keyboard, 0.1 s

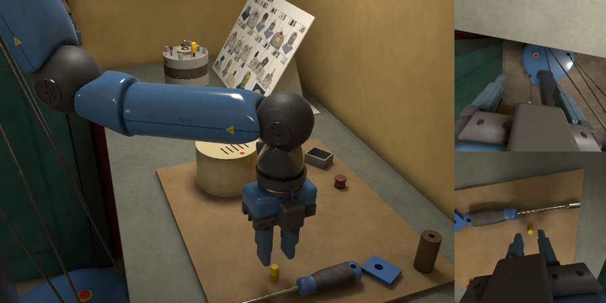R 70 490 525, 0 100 1, -93 0 -37, 30. L -404 429 1101, 0 100 0, 28 0 -96, 94. Base. Camera 1406, 0 51 86, 100 1 0

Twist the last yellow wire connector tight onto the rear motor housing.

-
